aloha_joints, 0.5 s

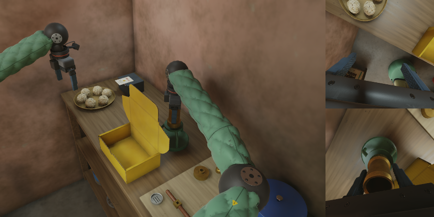R joints 90 2 -82 65 87 -97 -65, 884 198 145, 0 0 -100, -79 -61 0, 60. L joints 61 77 -37 106 90 -115 26, 641 602 247, 0 0 -100, 0 -100 0, 110. Torso joints 524. Base. Camera 208 -313 804, 61 52 -59, 66 -75 3
[1.072, 1.345, -0.654, 1.857, 1.579, -2.008, 0.462, 1.00, 1.577, 0.043, -1.436, 1.135, 1.513, -1.692, -1.138, 0.55, 0.524, 0.000, 0.000, 0.000]

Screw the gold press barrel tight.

[1.073, 1.344, -0.653, 1.856, 1.579, -2.009, 0.462, 1.00, 1.589, 0.041, -1.454, 1.130, 1.532, -1.684, -1.400, 0.15, 0.524, 0.000, 0.000, 0.000]
